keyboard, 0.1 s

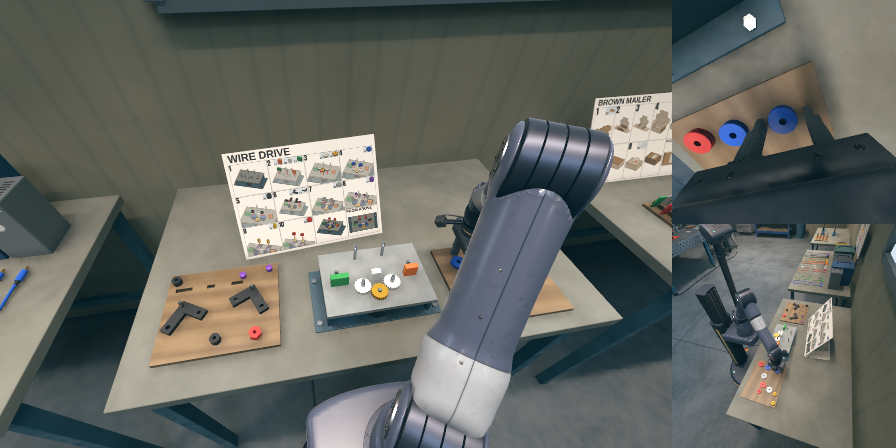R 344 651 487, 0 100 0, -5 0 100, 54. Base. Head -10 46. Camera 677, 0 72 70, 100 0 0

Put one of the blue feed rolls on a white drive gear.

> w1 x40
